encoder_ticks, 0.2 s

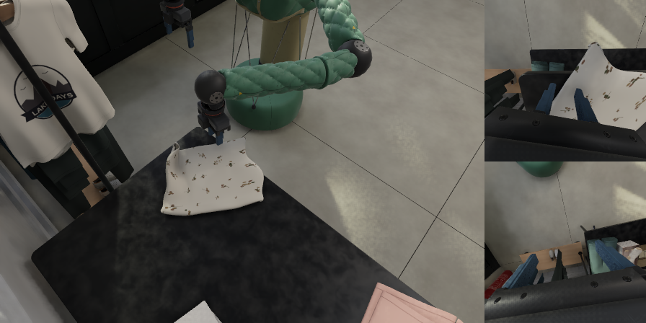R joints 95 21 -84 104 96 -97 84, 686 92 939, 0 0 -100, 0 100 0, 110. L joints 83 53 -73 80 83 -100 11, 893 483 879, 0 0 -100, 24 97 0, 37. Torso joints 493. Camera 1302 955 1680, -41 -36 -84, -68 74 2
3129,2285,1098,3234,3142,948,3004,110,2996,2654,1214,2953,2996,911,2178,37,493

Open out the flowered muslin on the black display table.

3129,2285,1098,3234,3142,948,3004,110,2993,2647,1222,2950,2993,906,2289,42,493
